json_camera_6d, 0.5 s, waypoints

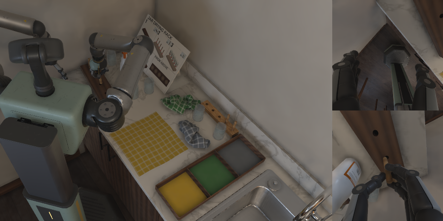R -379 -211 1834, -15 41 90, -97 12 -22, 9, tips 0 -12 145, 23 3 145, 0 14 148, -23 4 145. L -602 -192 1708, -7 64 76, 97 22 -9, 126, tips 0 76 145, 23 -74 147, 0 -74 147, -23 -74 147. Base. Camera 2320, 8 -64 -76
{"right": {"position": [-0.379, -0.211, 1.834], "rotation": [0.194, 0.905, -0.380, -0.969, 0.117, -0.216], "gripper": 0.009, "thumb": [0.000, -0.012, 0.145], "index": [0.023, 0.003, 0.145], "middle": [0.000, 0.014, 0.148], "ring": [-0.023, 0.004, 0.145]}, "left": {"position": [-0.602, -0.192, 1.708], "rotation": [0.222, -0.735, 0.641, 0.972, 0.216, -0.088], "gripper": 0.126, "thumb": [0.000, 0.076, 0.145], "index": [0.023, -0.074, 0.147], "middle": [0.000, -0.074, 0.147], "ring": [-0.023, -0.074, 0.147]}, "base": [0.000, 0.000, 0.000]}

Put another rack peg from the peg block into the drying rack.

{"right": {"position": [-0.378, -0.208, 1.839], "rotation": [0.171, 0.910, -0.378, -0.954, 0.057, -0.295], "gripper": 0.000, "thumb": [0.000, -0.006, 0.142], "index": [0.023, 0.004, 0.145], "middle": [0.000, 0.001, 0.143], "ring": [-0.023, 0.004, 0.145]}, "left": {"position": [-0.601, -0.192, 1.708], "rotation": [0.222, -0.734, 0.641, 0.972, 0.217, -0.088], "gripper": 0.126, "thumb": [0.000, 0.076, 0.145], "index": [0.023, -0.074, 0.147], "middle": [0.000, -0.074, 0.147], "ring": [-0.023, -0.074, 0.147]}, "base": [0.000, 0.000, 0.000]}
